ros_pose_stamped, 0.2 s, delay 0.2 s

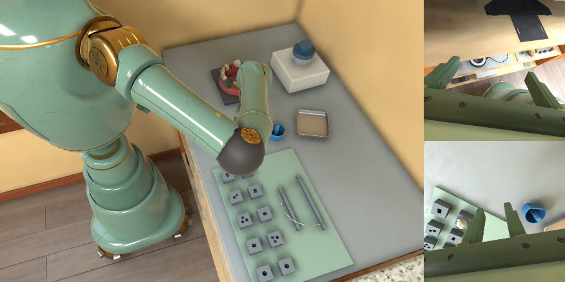R 290 -416 991, 0 0 -100, 98 19 0, 33. L 267 32 804, 32 -69 -65, -86 -50 11, 110. Base. Camera -229 -713 1787, 42 36 -83, 64 -77 -1
right_pose: {position: {x: 0.2896, y: -0.4164, z: 0.9914}, orientation: {x: 0.635, y: 0.772, z: 0.001, w: 0.001}}
right_gripper: {position: 0.0328}
left_pose: {position: {x: 0.2670, y: 0.0321, z: 0.8037}, orientation: {x: 0.800, y: -0.431, z: 0.336, w: 0.249}}
left_gripper: {position: 0.1100}
base: {forward: 0.0000, left: 0.0000, turn_left: 0.000}

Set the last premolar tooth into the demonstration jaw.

right_pose: {position: {x: 0.2536, y: -0.4455, z: 0.9904}, orientation: {x: 0.542, y: 0.841, z: -0.001, w: 0.000}}
right_gripper: {position: 0.0327}
left_pose: {position: {x: 0.2673, y: 0.0322, z: 0.8036}, orientation: {x: 0.800, y: -0.431, z: 0.336, w: 0.249}}
